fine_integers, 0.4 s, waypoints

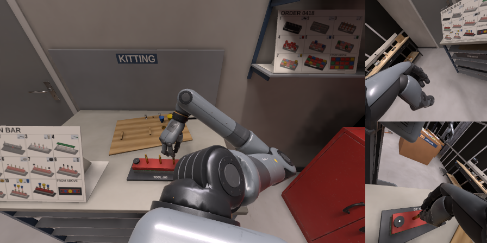R 185 -432 990, 0 0 -100, 47 88 0, 6, tips 17 35 124, 24 57 125, 6 59 124, -14 43 56. L 450 300 1128, 0 0 -100, -96 29 0, 32, tips 17 -22 124, 26 -71 124, 6 -71 124, -13 -40 67. Base. Head -77 36. Camera 69 -85 1416, 18 -78 -59, -98 -22 0
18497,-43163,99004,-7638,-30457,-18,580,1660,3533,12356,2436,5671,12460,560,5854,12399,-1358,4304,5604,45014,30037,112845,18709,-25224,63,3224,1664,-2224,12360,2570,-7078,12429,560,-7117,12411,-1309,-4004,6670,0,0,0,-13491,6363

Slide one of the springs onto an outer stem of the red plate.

18512,-43152,96221,-7641,-30456,-16,0,1851,4524,12033,2338,5005,12213,560,5505,12243,-1348,4308,5597,45019,30039,112840,18710,-25225,66,3213,1684,-2200,12365,2597,-7072,12432,560,-7104,12406,-1321,-4006,6593,-1,-1,1,-13488,6364
